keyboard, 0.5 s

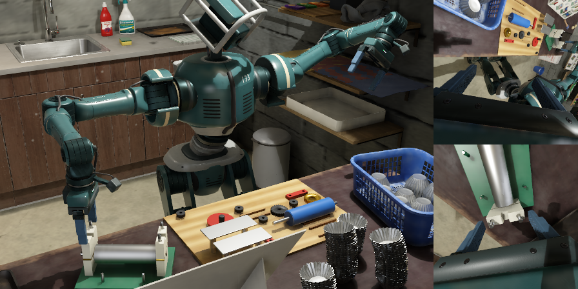R -318 717 1071, 1 100 0, -2 0 -100, 85. L 478 505 1625, -51 79 -35, -72 -61 -32, 110. Base. Camera 851, 0 42 91, 100 0 0

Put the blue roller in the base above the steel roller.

R> d74 r81 w30 q3
